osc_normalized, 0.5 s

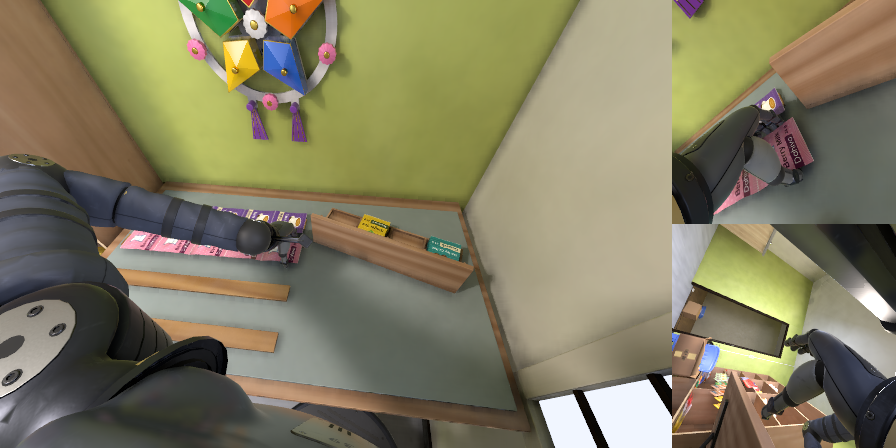R -10 203 -26, 7 100 0, -94 7 33, 96, tips 15 -12 123, 21 106 124, 4 106 125, -13 107 122, -28 104 102. L 431 333 23, 2 -3 -100, -94 -33 -1, 78, tips 15 -4 125, 21 -96 126, 4 -96 125, -13 -96 121, -27 -91 109. Base. Head 26 49. Camera 120 34 603, 60 29 -75, 44 -90 0

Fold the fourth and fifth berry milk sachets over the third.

[0.000, 0.000, 0.000, 0.000, 0.000, 0.000, -1.00, 0.000, 0.000, 0.000, 0.000, 0.000, 0.000, 0.000, 0.000, 0.000, 0.000, 0.000, 0.000, 0.000, 0.000, 0.000, 0.002, 0.008, 0.124, 0.000, 0.000, 0.000, -0.31, 0.000, 0.000, 0.000, 0.000, 0.000, 0.000, 0.000, 0.000, 0.000, -0.002, -0.004, 0.002, 0.000, 0.000, 0.000, 0.000, 0.000, 0.000, 0.000, 0.000]
